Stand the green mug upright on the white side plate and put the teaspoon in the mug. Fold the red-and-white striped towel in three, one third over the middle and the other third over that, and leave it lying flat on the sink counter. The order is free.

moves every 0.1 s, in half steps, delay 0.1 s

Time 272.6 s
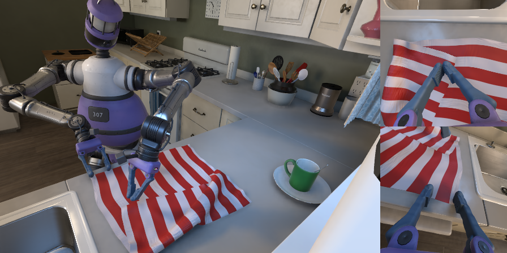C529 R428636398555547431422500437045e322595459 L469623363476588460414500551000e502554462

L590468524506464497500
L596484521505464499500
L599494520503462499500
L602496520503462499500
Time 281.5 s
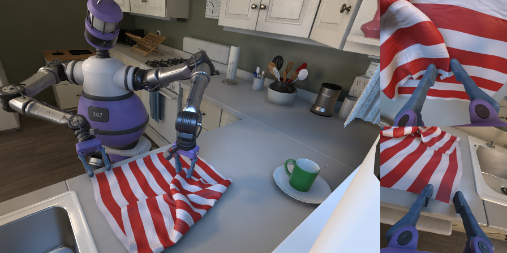C529 R428636398555547431422500437045e322595459 L504636402500600500414500552029e516552476

hold
L501502498
L501502498
L500500500500500500490
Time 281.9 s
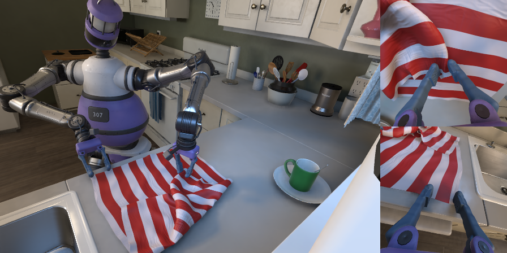C529 R428636398555547431422500437045e322595459 L504636402500600500414500552018e516552476

L500502500
L500504500500500500495
hold
L501502498
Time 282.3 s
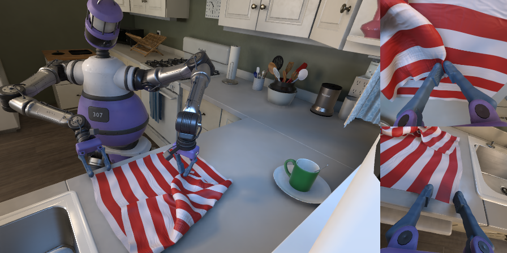C529 R428636398555547431422500437045e322595459 L504637402500600500414500552002e516552476

hold
L500498500
L500492500
L503484499
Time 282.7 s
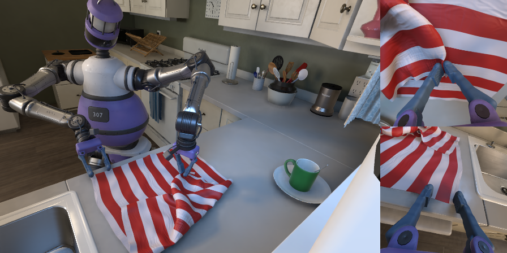C529 R428636398555547431422500437045e322595459 L504636402500600500414500552002e516552476

L508470498
L510460499
L515458497498504499500
L523456497498506496500
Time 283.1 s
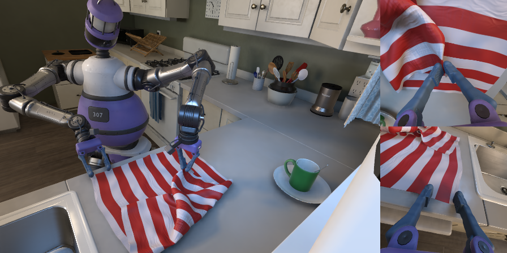C529 R428636398555547431422500437045e322595459 L506628402500600499415500553002e516550479

L533458496496510495500
L535462495494512494500
L530470496494510494500
L520480498498508496500
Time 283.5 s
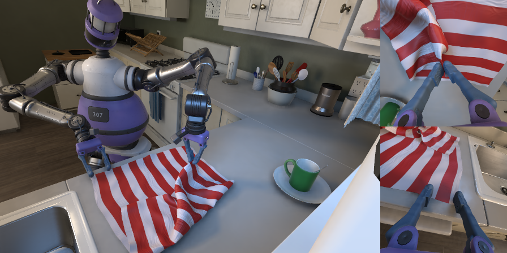C529 R428636398555547431422500437045e322595459 L513619401504600495420506559002e518549482

L510490499498504499500
hold
hold
hold
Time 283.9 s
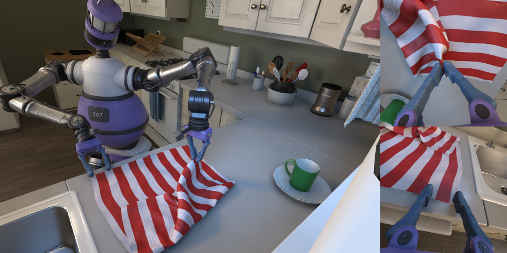C529 R428636398555547431422500437045e322595459 L514618401504600494420507560002e519549483

hold
hold
L499502497
hold
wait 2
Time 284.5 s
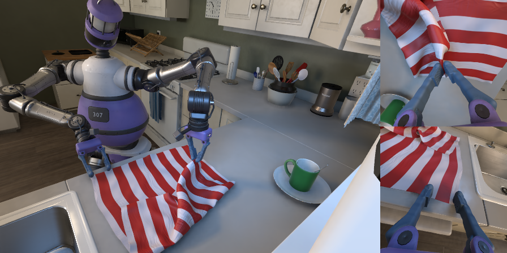C529 R428636398555547431422500437045e322595459 L514618401504600494420507560002e518549483

hold
hold
hold
hold
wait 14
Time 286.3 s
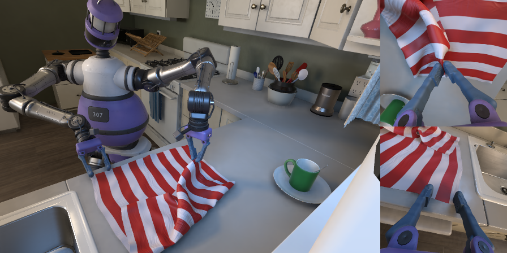C529 R428636398555547431422500437045e322595459 L514618401504600494420507560002e518549483

hold
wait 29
L509494496499502497500
L518484492498504496500
L530474488495506497500
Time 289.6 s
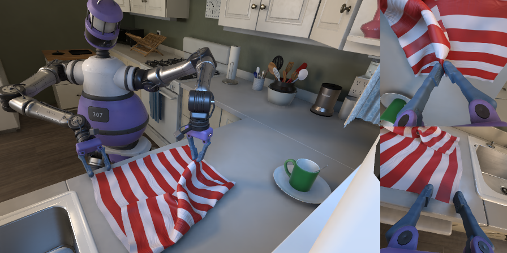C529 R428636398555547431422500437045e322595459 L517616400506600493422509562002e518549483

L542468483494508494500
L546468480494508494500
L547468479493508492500e495494497
L550474478492508491500e495494497
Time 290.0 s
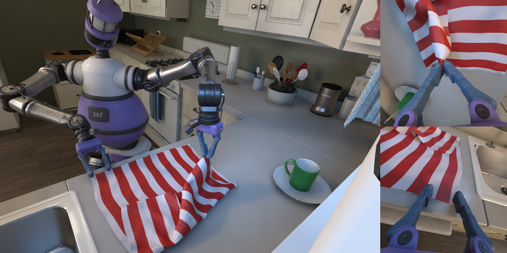C529 R428636398555547431422500437045e322595459 L526609397509599488426514565002e518548483

L551478476490508490500
L551488472490508490500
L550492469489506491500
L551498472490506490500
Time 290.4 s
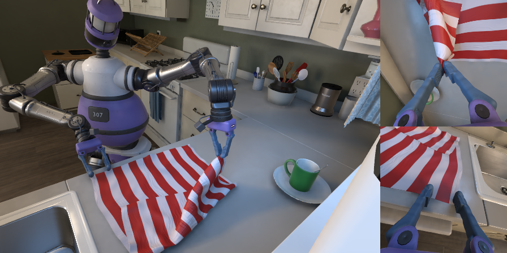C529 R428636398555547431422500437045e322595459 L537606391515597480431524568002e518549481

L548500473488506489500
L539500476489504491500
L526500483494502494500
L514502492498502496500
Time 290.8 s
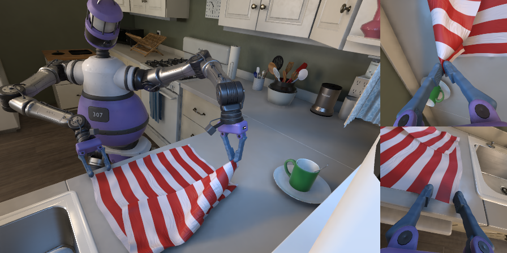C529 R428636398555547431422500437045e322595459 L546606386520594473435533568002e518552479

hold
L500500500
hold
hold
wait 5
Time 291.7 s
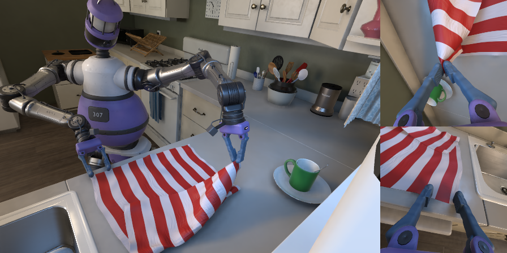C529 R428636398555547431422500437045e322595459 L546606386521594473436534569002e518552479

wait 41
L496492491494498499500
L491480483489494496500
L488466477482492492500
L486458469477490489500
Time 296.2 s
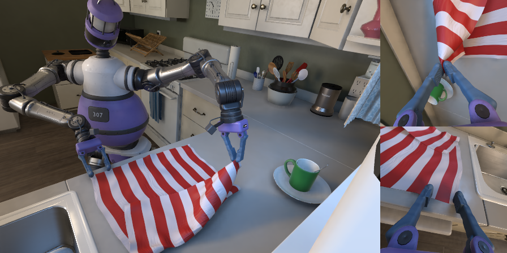C529 R428636398555547431422500437045e322595459 L544600382526590464434544561002e517550481

L491460460473490487500
L498472455471490486500
L513500454475492488500
L525522457478496490500
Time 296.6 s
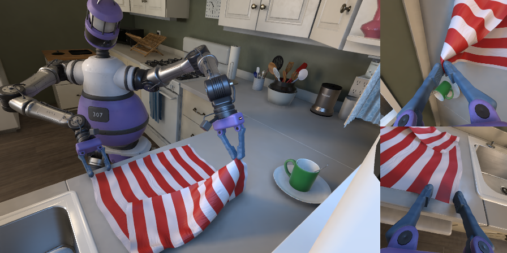C529 R428636398555547431422500437045e322595459 L544596374537579451436559548002e515547480

L527540465486498492500
L524550475490498494500
L520554482493500496500e497516482
L516554488497500498500
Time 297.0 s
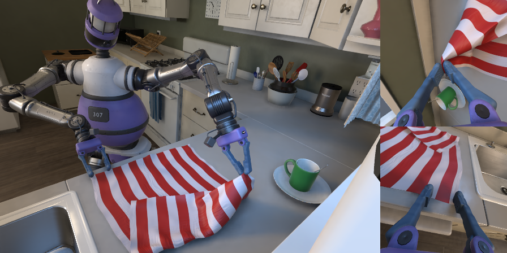C529 R428636398555547431422500437045e322595459 L550606368541573445438566542002e515551476

L510544490497500498500
L508532493
L505516496
L501506498
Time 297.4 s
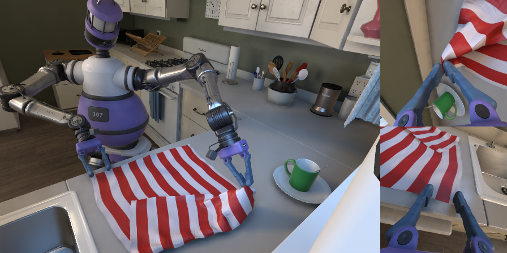C529 R428636398555547431422500437045e322595459 L551613366542572444439567541002e515554473

hold
hold
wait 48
L505500512506502501500
L512500528512506503500
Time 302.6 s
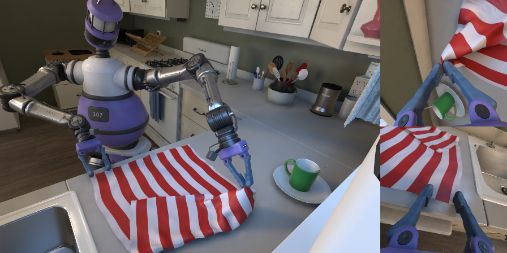C529 R428636398555547431422500437045e322595459 L552613367541573445439567543002e515554474

L519502543518510506500
L522506557522512506500
L521506563526512508500
L517508566527514509500
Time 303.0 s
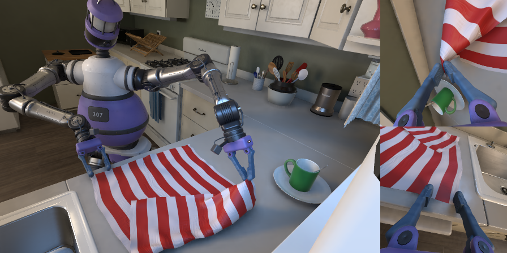C529 R428636398555547431422500437045e322595459 L556613377535581453440558555002e521556482

L512512567527514509500
L506518566527514509500
L501522565526514511500
L497524565526514511500
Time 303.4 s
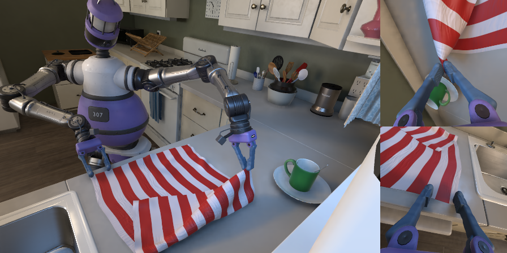C529 R428636398555547431422500437045e322595459 L558616392524591466444541572002e526559489

L493528560526514511500
L488532553525512512500
L485534547522510513500
L481534540519510511500
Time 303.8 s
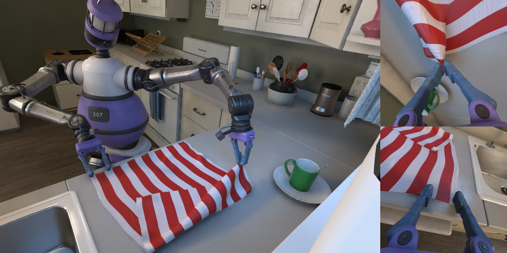C529 R428636398555547431422500437045e322595459 L555622405513598482449522583002e529562492

L485528530516508509500
L488520521510504506500
L494510510505502503500
hold
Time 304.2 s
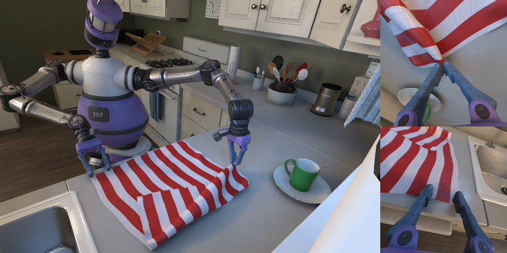C529 R428636398555547431422500437045e322595459 L552628411506599491452511587002e530563493

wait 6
L500502500
hold
hold
hold
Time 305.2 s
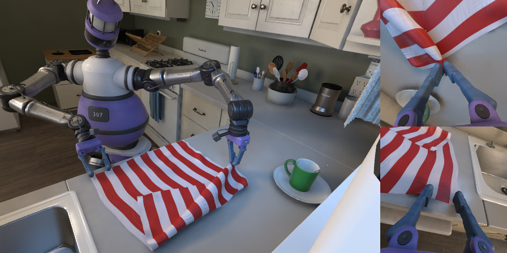C529 R428636398555547431422500437045e322595459 L552628411506599491452511587002e530563493

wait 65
L499504506505496503500
L496510514508494507500
L498522508509494508500
L502532497508494507500
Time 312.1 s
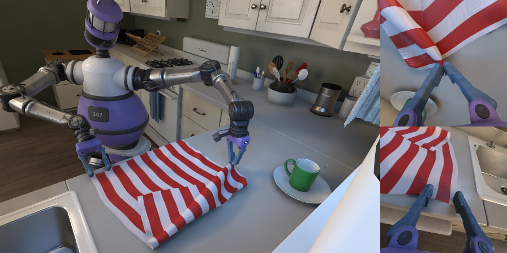C529 R428636398555547431422500437045e322595459 L552630413503600496449505586002e529564491

L505534487507494504500
L506530482503496502510
L503524488502498501508
L499512495502498501521
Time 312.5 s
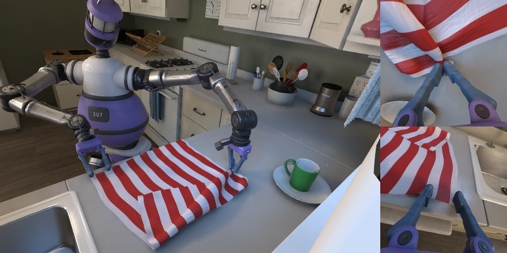C529 R428636398555547431422500437045e322595459 L552636410500600500446500584004e526565484

L497504501
L495498504500500500526
L495496509
L497492510500500500503
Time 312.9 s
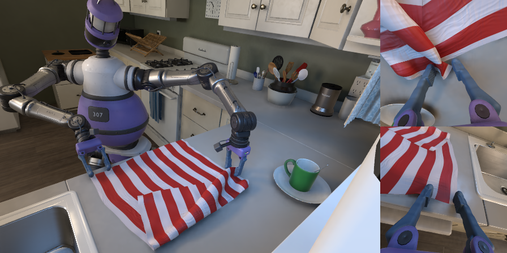C529 R428636398555547431422500437045e322595459 L551636412500600500446500584039e527565485

L497468505
L496444500499500502503
L484432491499498502500e490470501
L466434483498496503500e484464495
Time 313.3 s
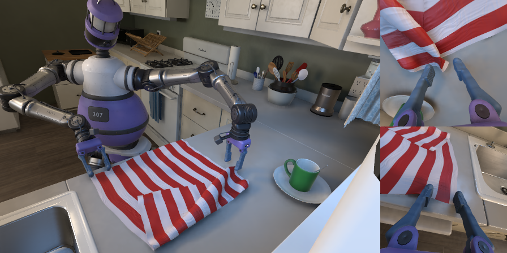C529 R428636398555547431422500437045e322595459 L549624411499600499445500583042e527561487

L439450469496494507500e484472491
L419468460495494509500
L409476457494494510500
L406476455492492509500
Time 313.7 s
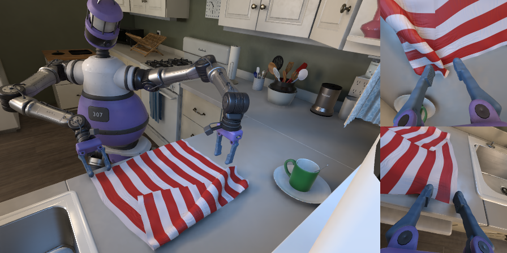C529 R428636398555547431422500437045e322595459 L533617403494600495441500581042e523556485

L407478453492492509500
L409480454491492511500
L407484453491492511500
L407492453491492511500
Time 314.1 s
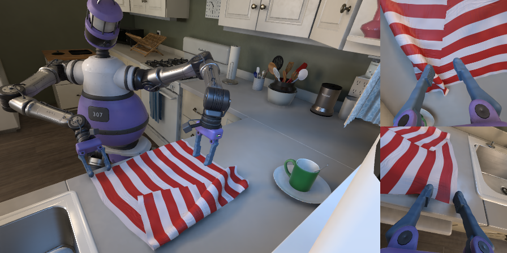C529 R428636398555547431422500437045e322595459 L513612393487599489436501577042e518552479

L408504451490492513500
L410514448490494513500
L413524447490494513500e466500462
L413530447489494512500
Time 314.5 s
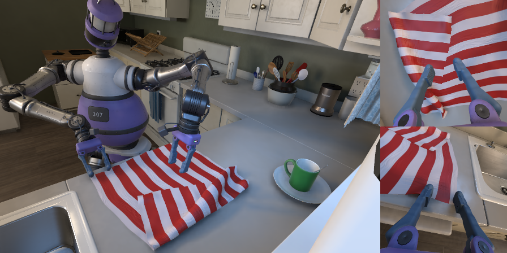C529 R428636398555547431422500437045e322595459 L493615382479596481432500574042e511551471

L415534446489496512500
L421534449489496512500
L436528458490496510500
L454520471493496508500
